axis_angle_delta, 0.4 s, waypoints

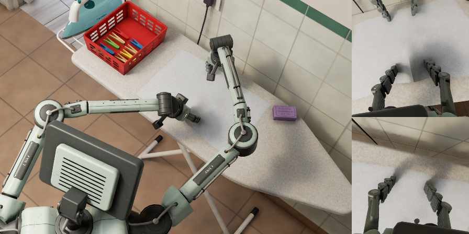R 660 -507 896, 15 -15 -98, -71 -70 0, 80. L 518 -368 898, 40 -40 -82, -70 -71 0, 75. Camera -446 -124 2397, 53 -11 -84, -10 -99 7

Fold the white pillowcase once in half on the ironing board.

right position: 0.0 -0.1 -0.5; rotation: 0.73 0.64 -0.23 0.2; gripper: 7.1
left position: -0.1 -0.1 -0.5; rotation: 0.62 0.74 -0.27 0.4; gripper: 6.3
